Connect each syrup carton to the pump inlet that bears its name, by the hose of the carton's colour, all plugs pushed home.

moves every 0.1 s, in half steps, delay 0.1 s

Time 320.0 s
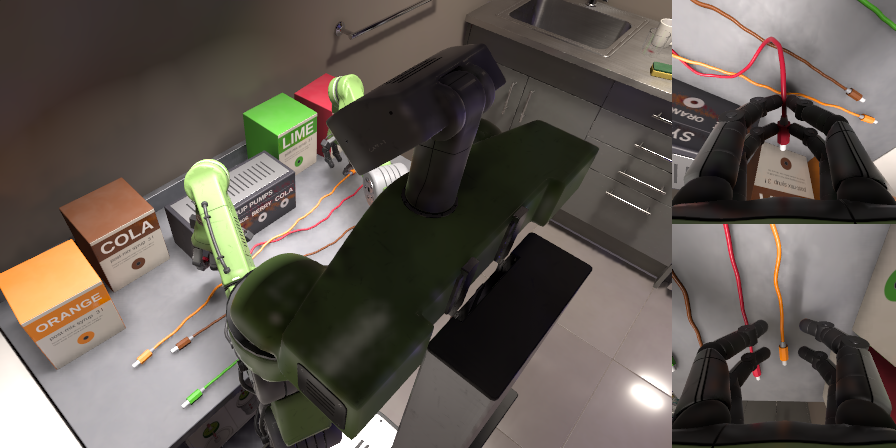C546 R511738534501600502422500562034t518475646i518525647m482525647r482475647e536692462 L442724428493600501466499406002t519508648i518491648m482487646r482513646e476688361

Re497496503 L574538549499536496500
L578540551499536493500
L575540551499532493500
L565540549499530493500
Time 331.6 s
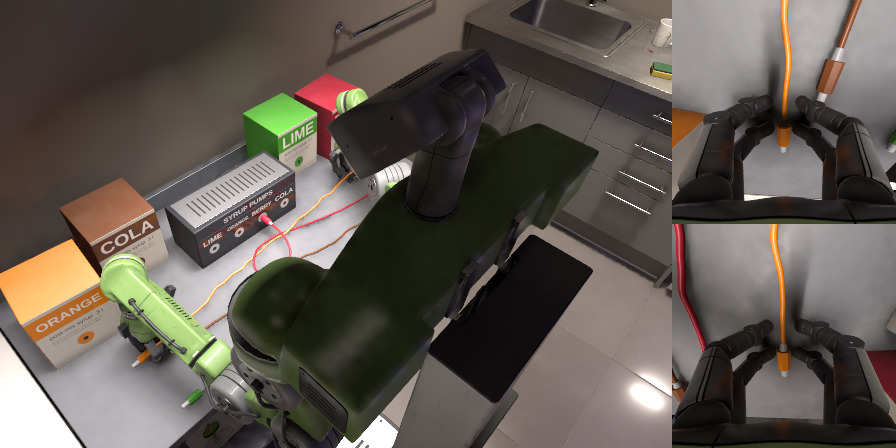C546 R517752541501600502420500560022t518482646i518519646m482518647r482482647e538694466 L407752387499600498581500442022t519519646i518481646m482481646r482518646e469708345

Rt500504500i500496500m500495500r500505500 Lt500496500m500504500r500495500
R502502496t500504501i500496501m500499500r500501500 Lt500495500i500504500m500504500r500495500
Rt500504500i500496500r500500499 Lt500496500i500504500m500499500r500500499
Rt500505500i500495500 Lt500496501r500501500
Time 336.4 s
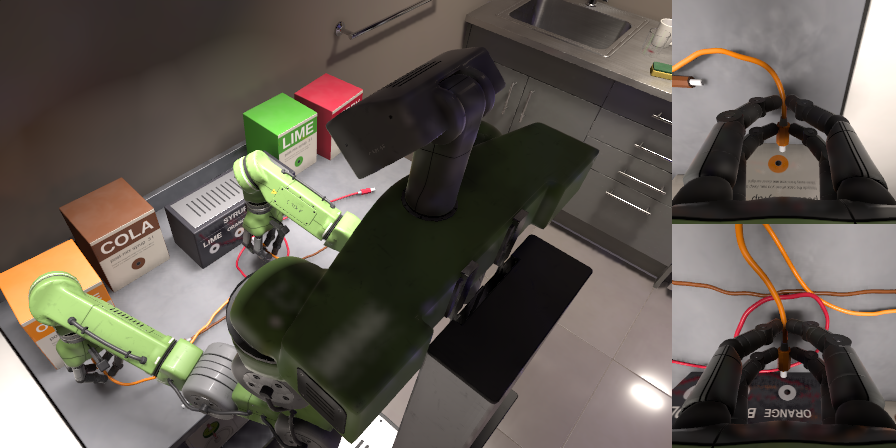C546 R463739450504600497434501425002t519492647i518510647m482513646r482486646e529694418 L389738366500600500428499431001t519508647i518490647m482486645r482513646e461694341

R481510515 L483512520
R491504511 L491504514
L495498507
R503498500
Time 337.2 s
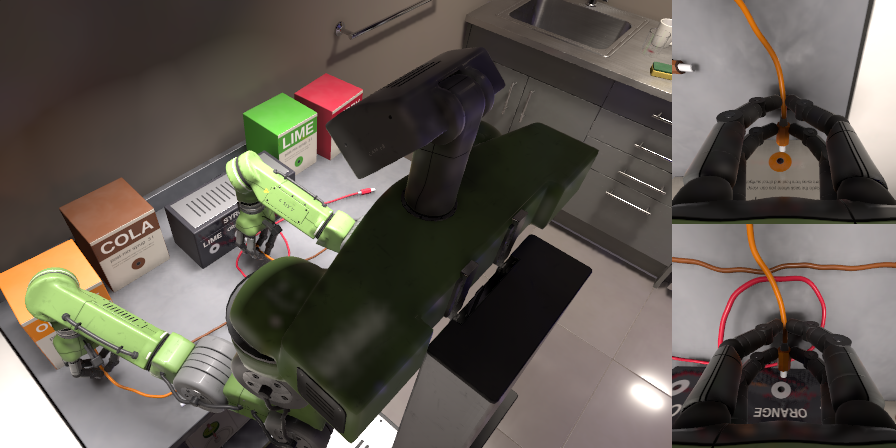C546 R459741452504600497435500424002t519492647i518510647m482513646r482486646e524695420 L386741370500600500426499433001t519508647i518490647m482486645r482513646e457692343

hold
R504498502 L504496502
hold
hold
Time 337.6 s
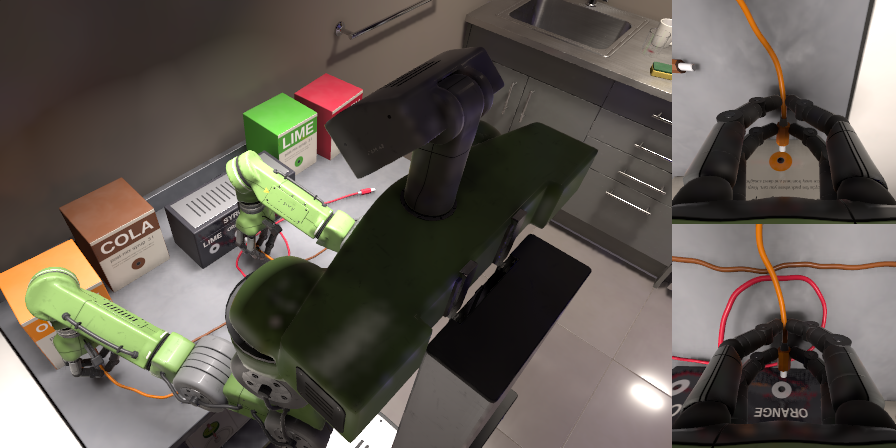C546 R460741452504600497435500424002t519492647i518510647m482513646r482486646e525695420 L386741370500600500426499433001t519508647i518490647m482486645r482513646e457692343

R503500500
L503498500
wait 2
R497498506 L500498506
R492498512 L495500512500498500500
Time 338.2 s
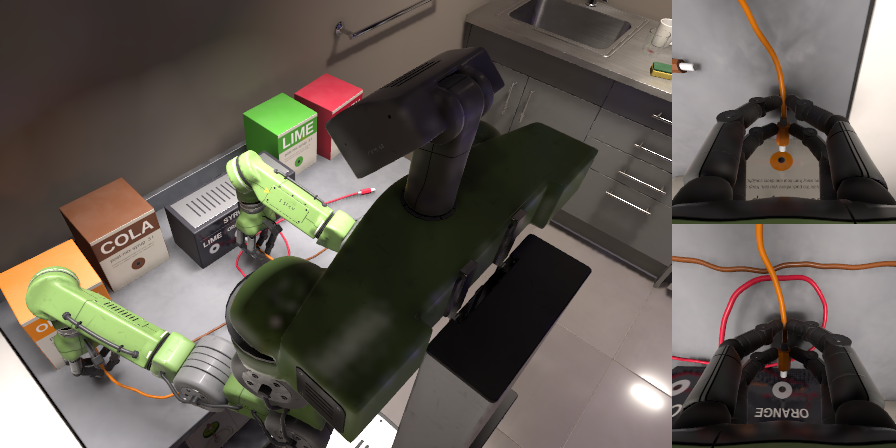C546 R459741453504600497435500424002t519492647i518510647m482513646r482486646e524695420 L386741371500600500426499433001t519508647i518490647m482486645r482513646e457692343

R486496518 L491500517
R485496519 L488500519501498499500
R485498516 L489498518
R488498514 L491498514
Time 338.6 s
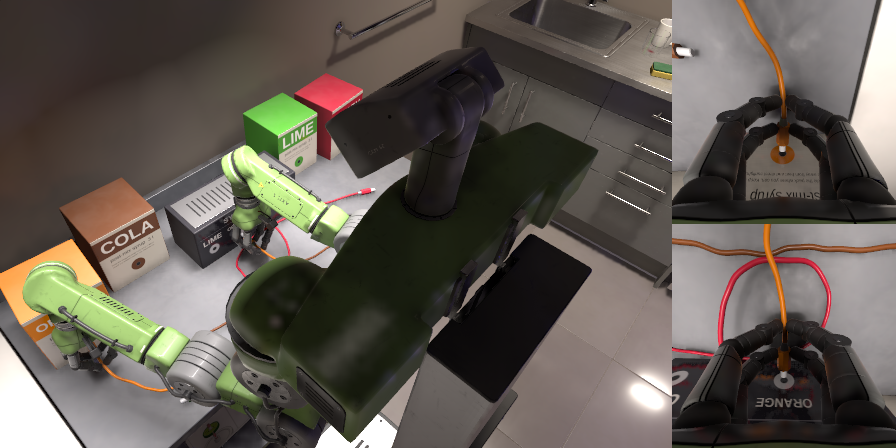C546 R456741457504600497435500424002t519492647i518510647m482513646r482486646e520694423 L383741375501600500427501432001t519508647i518490647m482486645r482513646e453691346

R492498510 L492496510
R495498507 L497498506
L500498503
R500498503 L500498503
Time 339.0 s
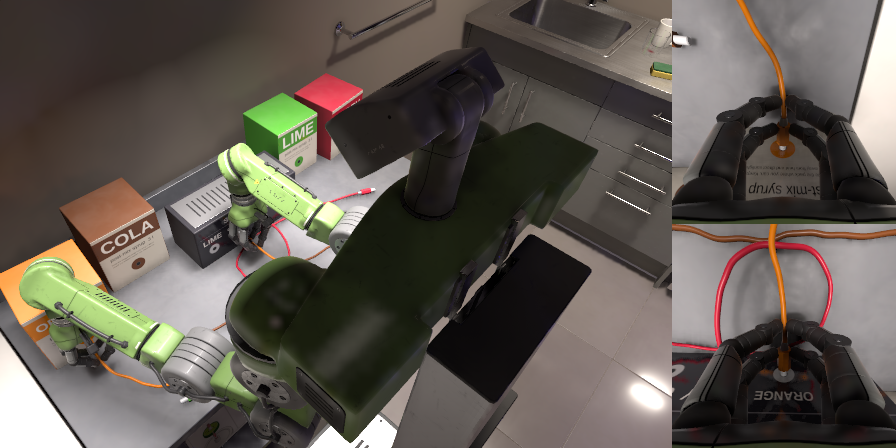C546 R454741458504600497435500424002t519492647i518510647m482513646r482486646e518693424 L381741376501600500427501432001t519508647i518490647m482486645r482513646e452691347

hold
hold
R494498508
R488498514
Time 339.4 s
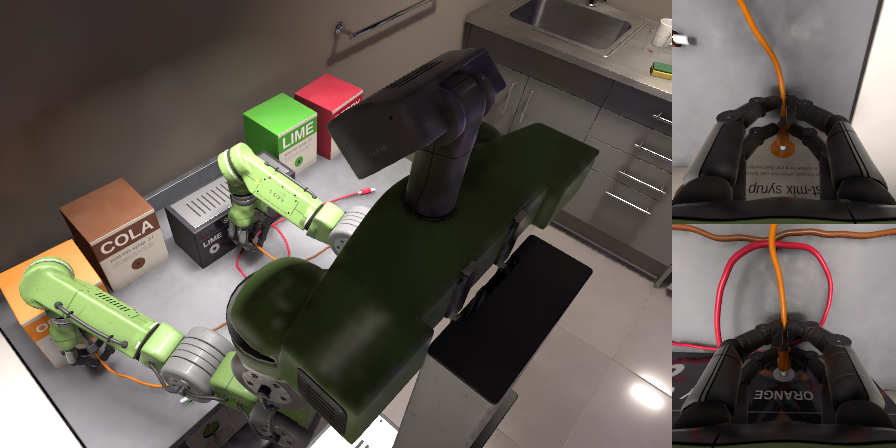C546 R454741458504600497435500424002t519492647i518510647m482513646r482486646e518693425 L381741376500600500427500432001t519508647i518490647m482487645r482513646e451691347

R484498518
R484498518
R483496520
R486498518
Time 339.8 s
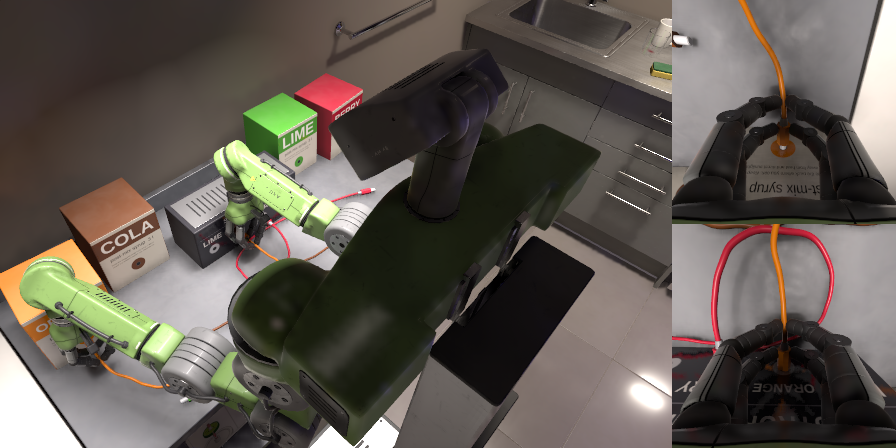C546 R451741460505600496435500424002t519492647i518510647m482513646r482486646e515692427 L382741376500600500427500432001t519508647i518490647m482487645r482513646e451691347

R488496516
hold
hold
R491496514
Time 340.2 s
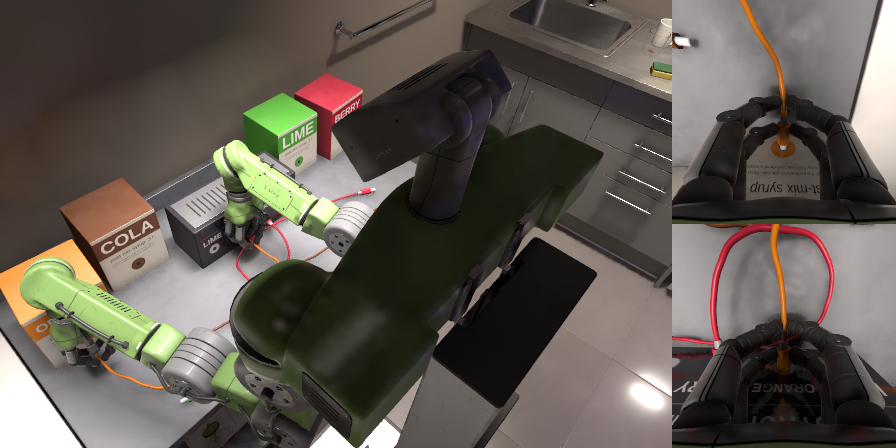C546 R451741460505600496435500424002t519492647i518510647m482513646r482486646e514692427 L382740376500600500427500432001t519508647i518490647m482487645r482513646e451691347

R495496510i500461473m500463476
R497498506501500501500t500520488i500471483m500472485r500527486
R501498501500500500500t500501496i500493495m500491495r500508496
R503498500t500488499i500510500m500507500r500494501
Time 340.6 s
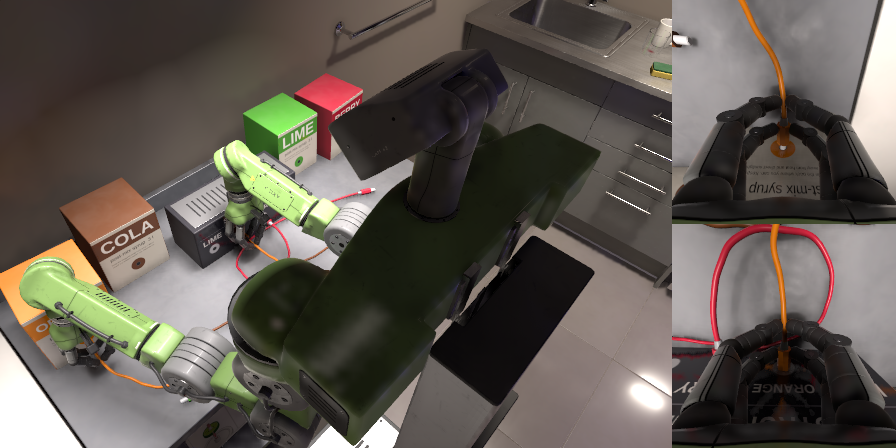C546 R452741460504600496435500424002t519491647i518510647m482514646r482486646e515693426 L381741376500600500427500432001t519508647i518490647m482487645r482513646e451691347

Rt500486499i500513500m500509500r500492501
Rt500487501i500515501m500509501r500491501
Rt500495501i500507501m500505501r500495501
R504498499i500502500m500501500r500499500
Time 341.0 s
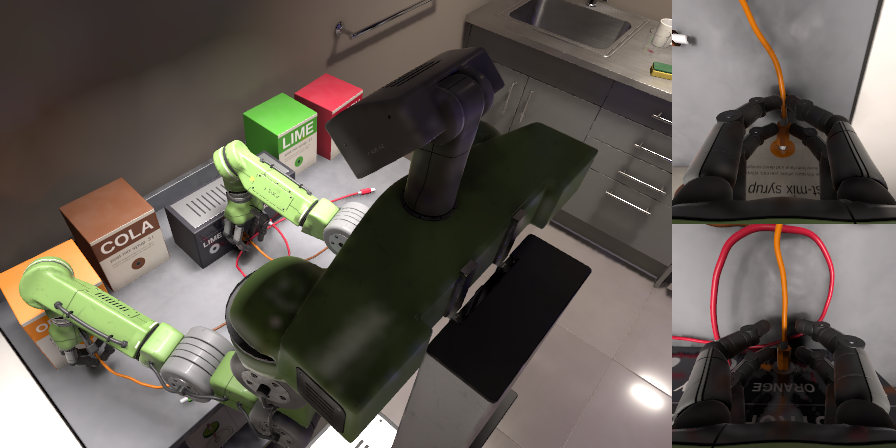C546 R452741460505600496435500424031t519477647i518523647m482523647r482477647e515693426 L381741376501600500427500432001t519508647i518490647m482487645r482513646e451691347

R504496499t500501500i500499500
R504486496m500499500
R507476493
R509462483501500501500
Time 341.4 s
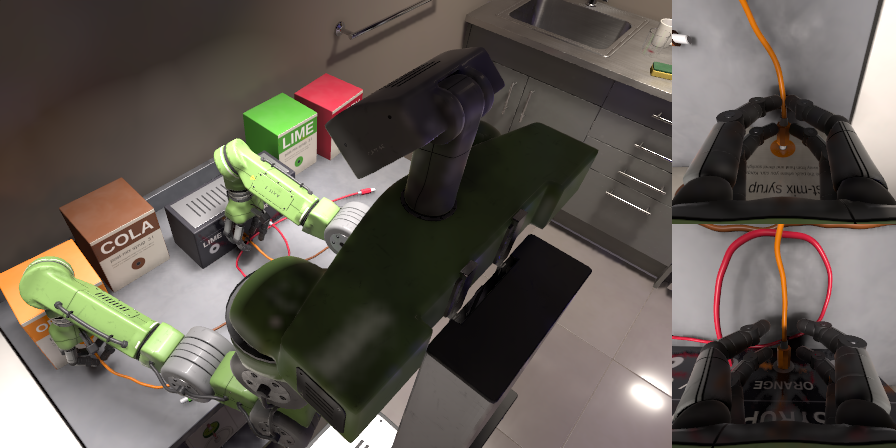C546 R452739459504600496435500424029t519478647i518522647m482522647r482478647e516691425 L381741376501600500427500432001t519508647i518490647m482487645r482513646e451691347

R506452473501498504500
R489444461504494510500
R470438452506492513500
R455436447509490516500
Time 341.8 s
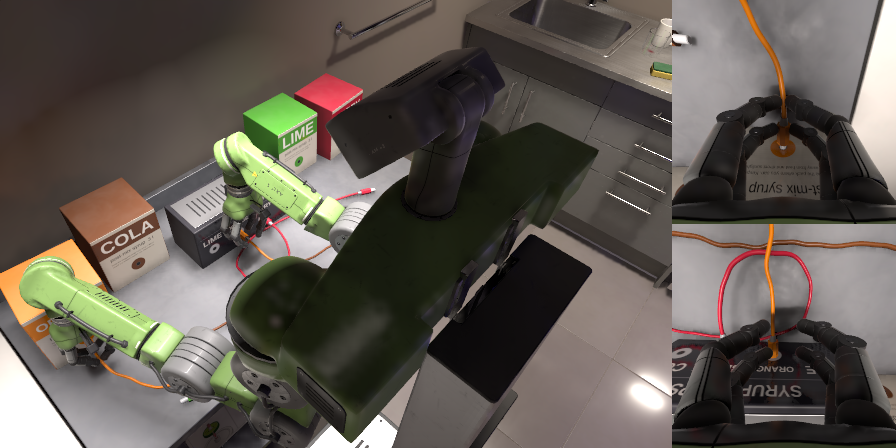C546 R451729453499600499437498422029t519478647i518522647m482522647r482478647e518689423 L381741376500600500427500432001t519508647i518490647m482487645r482513646e451691347

R443436443510488520500
R433440447509488522500
R426448454510486523500
R417456459510486523500e464494481
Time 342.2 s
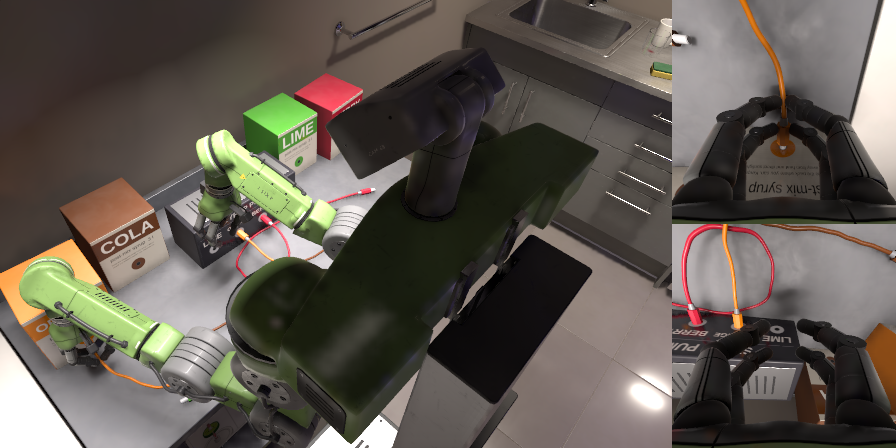C546 R434714441482598507446496416029t519478647i518522647m482522647r482478647e512687417 L381741376500600500427500432001t519508647i518490647m482487645r482513646e451691347

R413462463511488525500
R410466466510488526500
R408466467510486526500
R407466468511486527500
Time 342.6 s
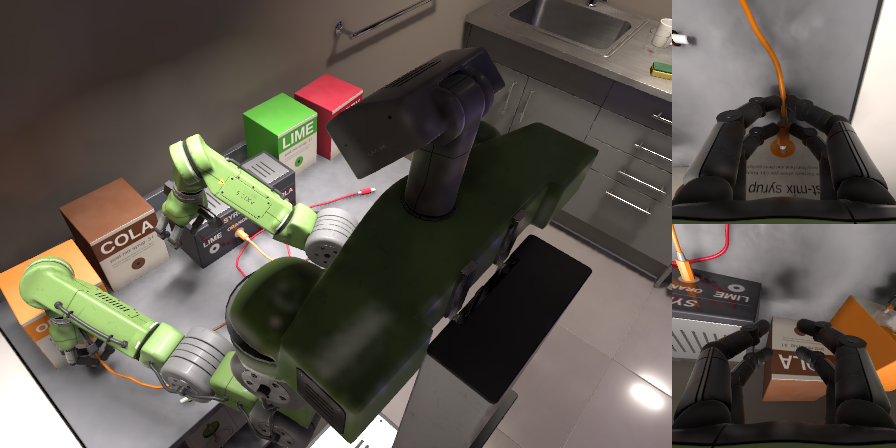C546 R417707434467594511454495411029t519478647i518522647m482522647r482478647e505685414 L381741376500600500427500432001t519508647i518490647m482487645r482513646e451691347

R407466468511488527500
R407468468513488526500
R405472467511486525500
R407476465510486523500
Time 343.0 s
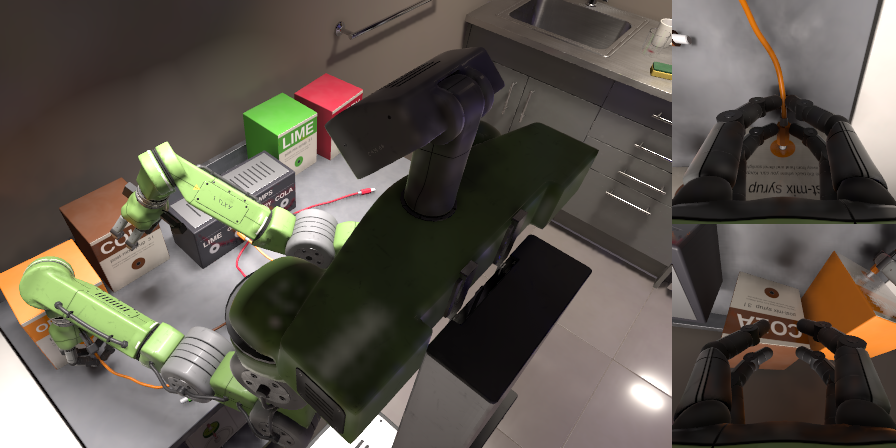C546 R395700427451585516464496407029t519478647i518522647m482522647r482478647e495683410 L381741376500600500427500432001t519508647i518490647m482487645r482513646e451691347

R407478465510486523500
R406482461510486523500
R408484464509486522500
R424494469507488520500
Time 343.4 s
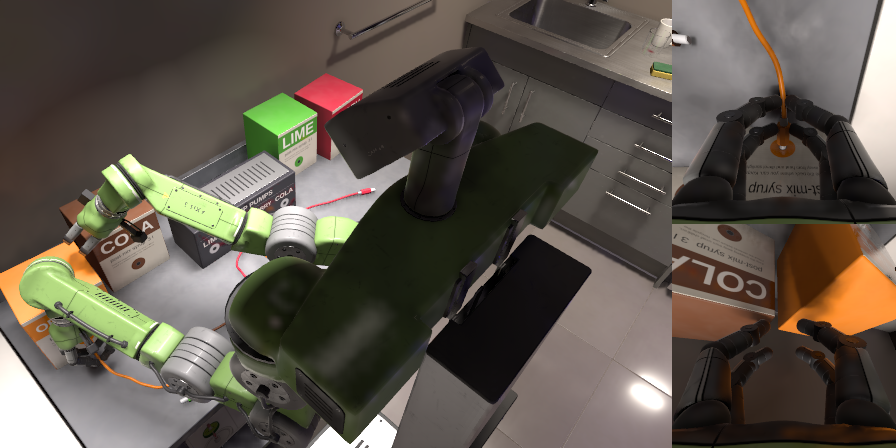C546 R371695418436575516475499403029t519478647i518522647m482522647r482478647e484675406 L381741376500600500427500432001t519508647i518490647m482487645r482513646e452691347

R443504479506490516500
R467520487504494510500
R486530496
R499538501
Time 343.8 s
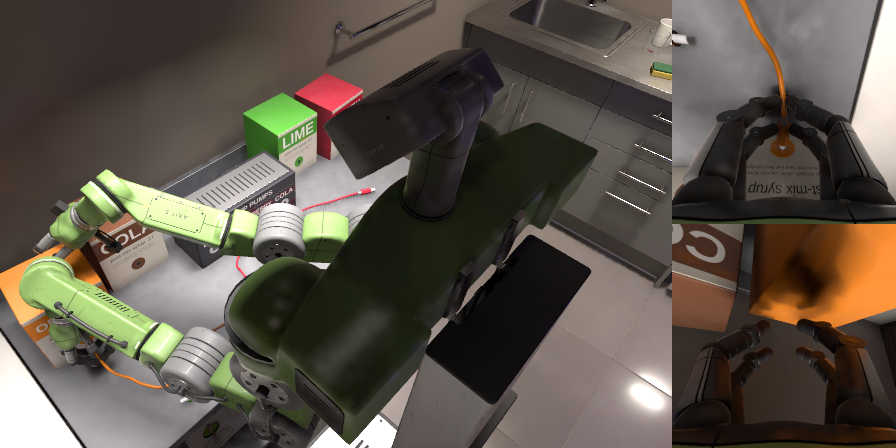C546 R362698414430570515479500402029t519478647i518522647m482522647r482478647e481673404 L381741376500600500427500432001t519508647i518490647m482487645r482513646e452691347

R503536503
R504528502
R504528502
R504530502
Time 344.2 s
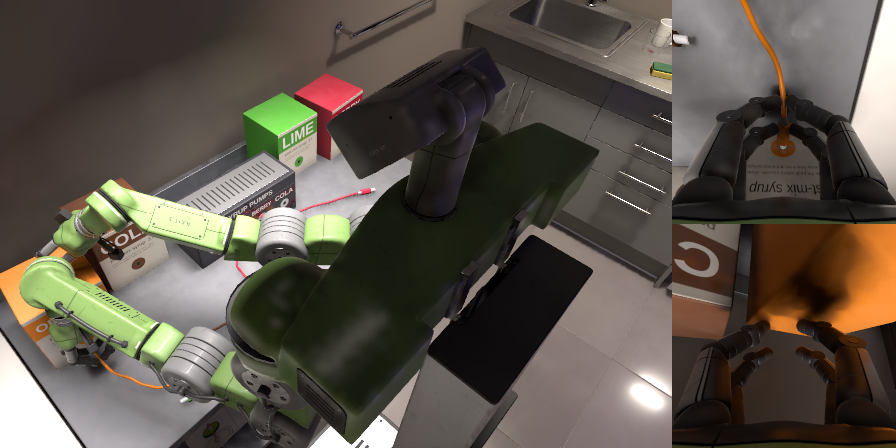C546 R362701414429568515479500402028t518478646i518522646m482522647r482478647e482676404 L381741376500600500427500432001t519508647i518490647m482487645r482513646e451691347

Rt500501500
hold
Ri500500501
hold
L494498508
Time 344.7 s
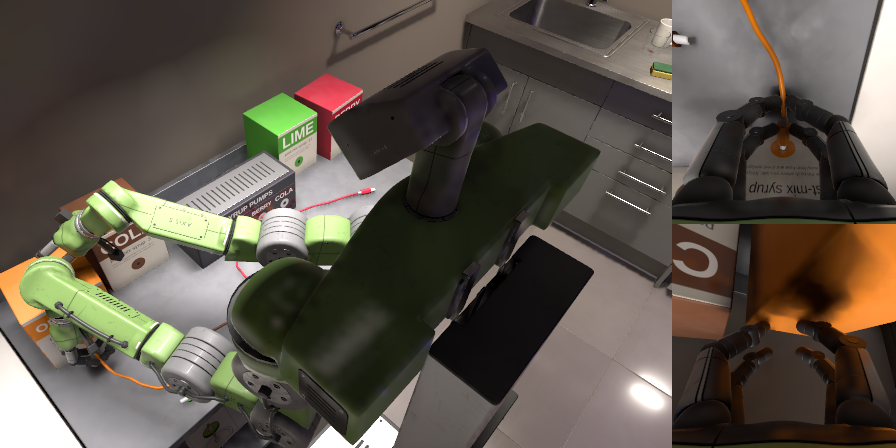C546 R362702414428568515479500402028t518478646i518522646m482522647r482478647e482677404 L381741376500600500427500432001t519508647i518490647m482487645r482513646e451691347

L486498515
L483498520
Rt501502500i500501502 L485498519
L483496520
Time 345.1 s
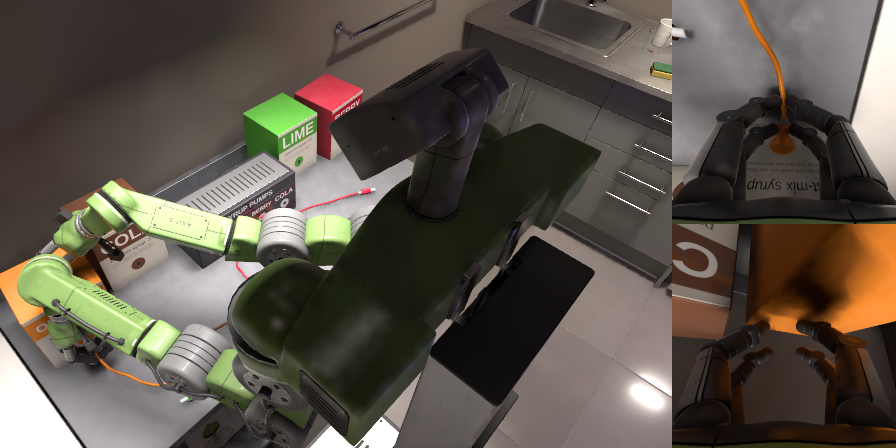C546 R362702414428568515479500402028t518477647i518521646m482522647r482478647e481676404 L380741378501600500427501432001t519508647i518490647m482487645r482513646e448690348

L486498518
Rt501502500 L488496516
Ri500504501
hold
